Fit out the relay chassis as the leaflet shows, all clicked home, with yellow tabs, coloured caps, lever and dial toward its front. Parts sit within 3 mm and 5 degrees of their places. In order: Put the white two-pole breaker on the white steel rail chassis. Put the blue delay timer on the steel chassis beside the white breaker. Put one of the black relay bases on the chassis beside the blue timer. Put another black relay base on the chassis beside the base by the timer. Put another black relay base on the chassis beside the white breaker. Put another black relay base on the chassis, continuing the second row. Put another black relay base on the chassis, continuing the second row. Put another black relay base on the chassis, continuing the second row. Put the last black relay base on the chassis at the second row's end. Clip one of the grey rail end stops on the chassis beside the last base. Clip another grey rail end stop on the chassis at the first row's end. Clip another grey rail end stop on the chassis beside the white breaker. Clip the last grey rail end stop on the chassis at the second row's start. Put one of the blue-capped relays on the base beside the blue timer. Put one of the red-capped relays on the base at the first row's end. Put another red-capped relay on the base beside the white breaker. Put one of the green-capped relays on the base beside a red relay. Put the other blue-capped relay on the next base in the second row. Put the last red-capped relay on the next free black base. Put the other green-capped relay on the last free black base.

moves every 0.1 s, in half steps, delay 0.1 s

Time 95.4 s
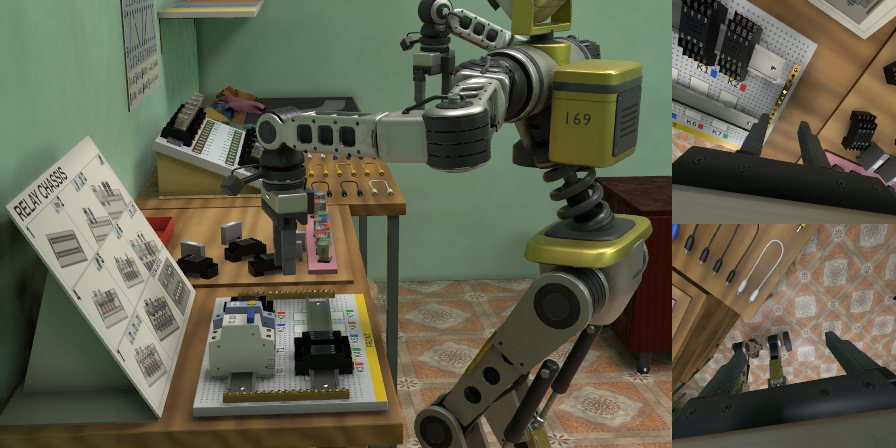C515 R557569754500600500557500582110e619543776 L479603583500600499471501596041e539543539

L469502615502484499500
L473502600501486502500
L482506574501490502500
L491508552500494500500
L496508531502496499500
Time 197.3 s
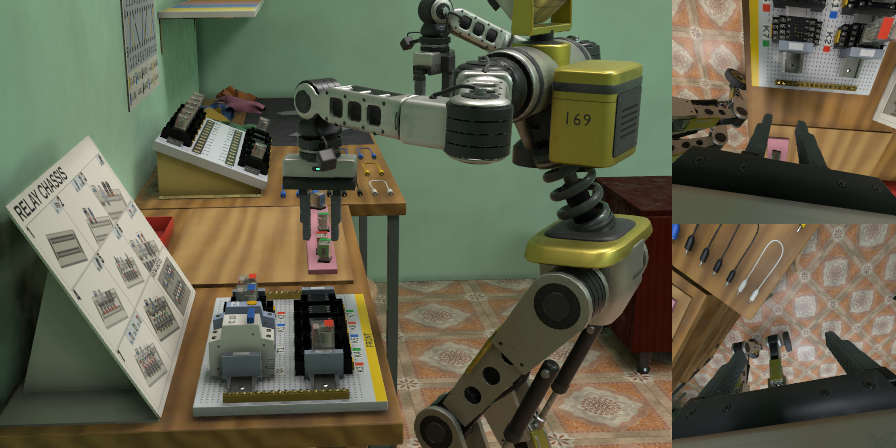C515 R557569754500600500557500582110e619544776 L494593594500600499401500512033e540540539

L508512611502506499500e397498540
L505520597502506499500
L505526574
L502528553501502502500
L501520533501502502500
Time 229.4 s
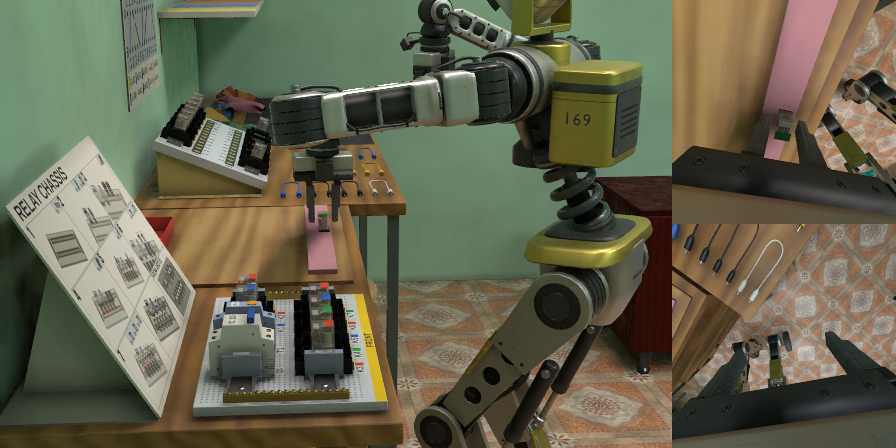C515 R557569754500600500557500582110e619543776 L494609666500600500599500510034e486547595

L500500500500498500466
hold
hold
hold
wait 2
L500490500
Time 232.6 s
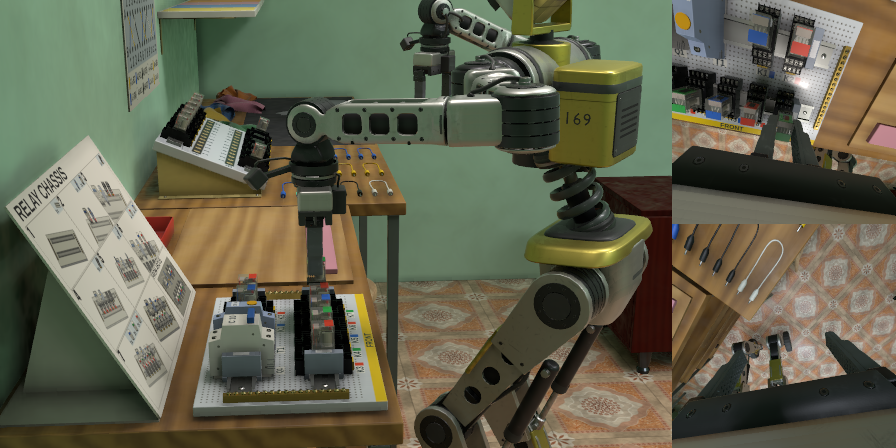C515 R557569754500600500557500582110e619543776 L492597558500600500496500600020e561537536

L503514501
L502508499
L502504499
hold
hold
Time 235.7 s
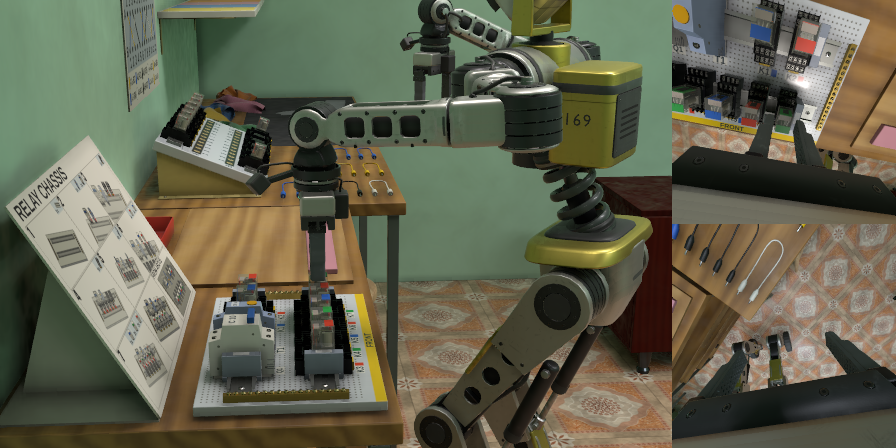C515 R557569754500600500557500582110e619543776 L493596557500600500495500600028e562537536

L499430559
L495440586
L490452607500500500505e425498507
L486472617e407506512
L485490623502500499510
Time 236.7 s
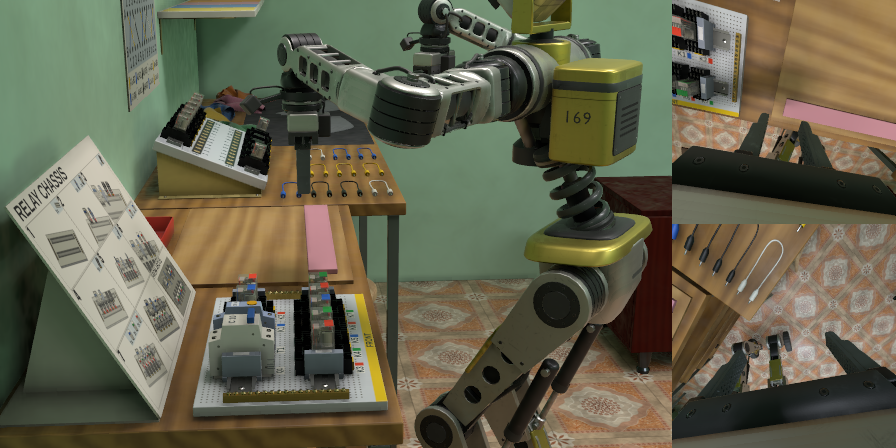C515 R557569754500600500557500582110e620543776 L487578610500600499496501600042e519537548

L487500628501500502503
L488498625501500502500
L489496618
L490498602
L492502585
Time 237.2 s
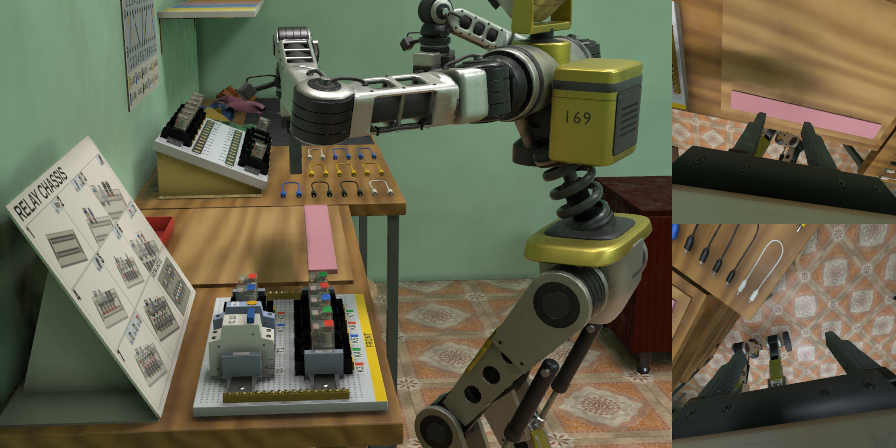C515 R557569754500600500557500582110e620543776 L483577644500600500495500600050e493541575

L494500566
L493498548
L495498530
L498500517
hold
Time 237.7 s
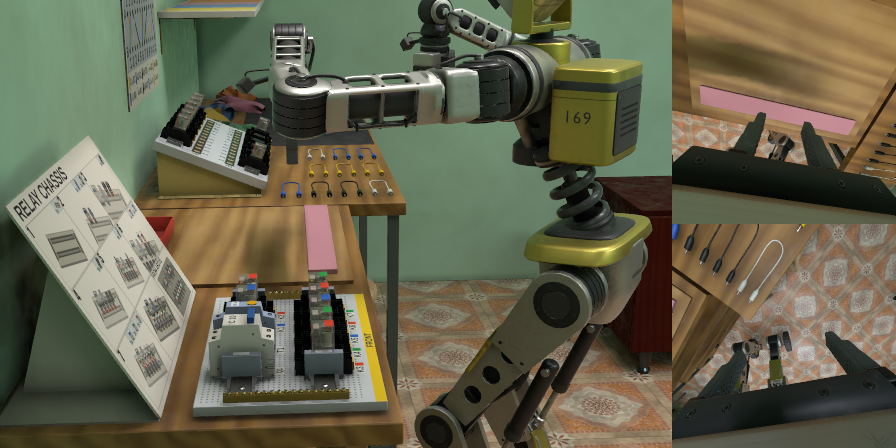C515 R557569754500600500557500582110e620543776 L481577661500600500495500600050e487541592

hold
hold
hold
hold
hold
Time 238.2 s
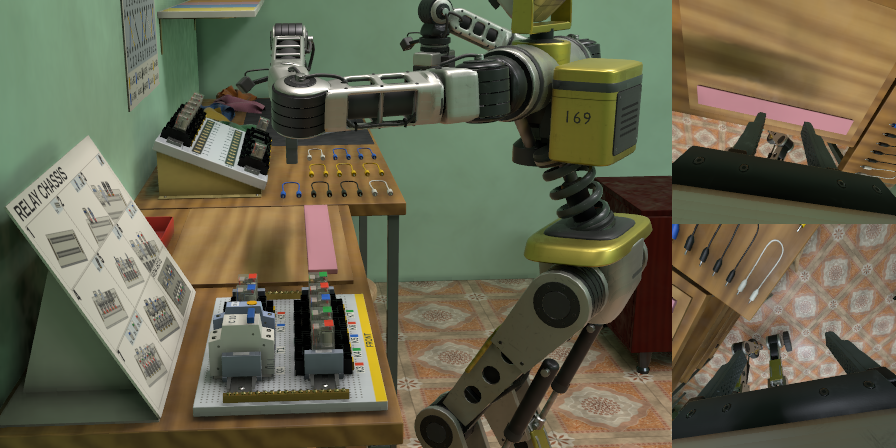C515 R557569754500600500557500582110e620543776 L480577661500600500495500600050e487541592

hold
hold
hold
hold
hold
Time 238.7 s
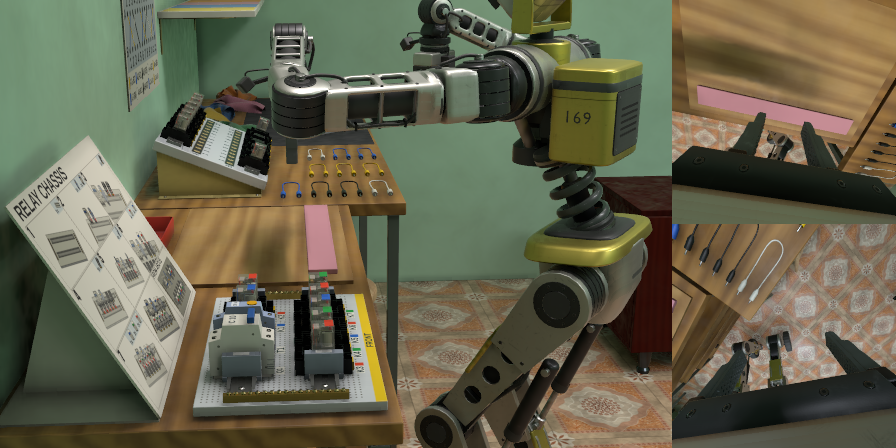C515 R557569754500600500557500582110e620543776 L480577661500600500495500600050e487541592

done
